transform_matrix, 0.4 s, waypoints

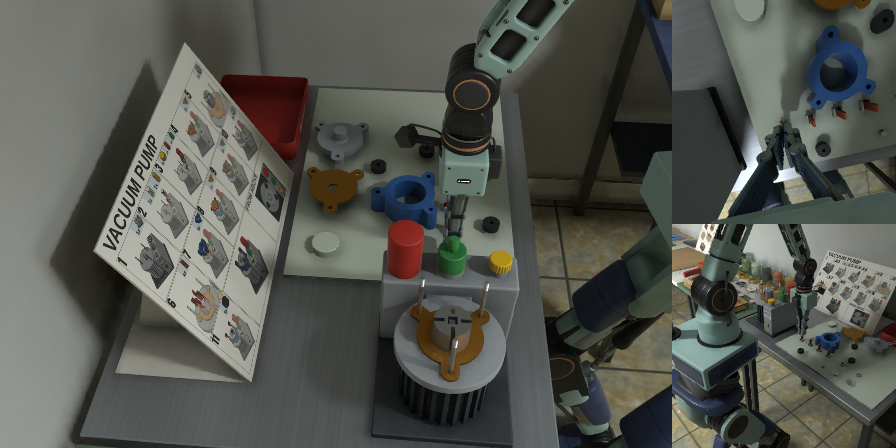R 381 -87 60, 0 0 -100, -18 -98 0, 3. Base. Camera 602 641 873, -4 -68 -73, -100 9 -2
matrix: 0.984 -0.180 0.002 0.381 -0.180 -0.984 -0.001 -0.087 0.002 0.001 -1.000 0.060; gripper: 0.003
base: 0.000 0.000 0.000

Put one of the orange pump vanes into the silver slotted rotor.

matrix: 0.982 -0.189 -0.003 0.383 -0.189 -0.982 0.001 -0.077 -0.003 0.000 -1.000 0.207; gripper: 0.000
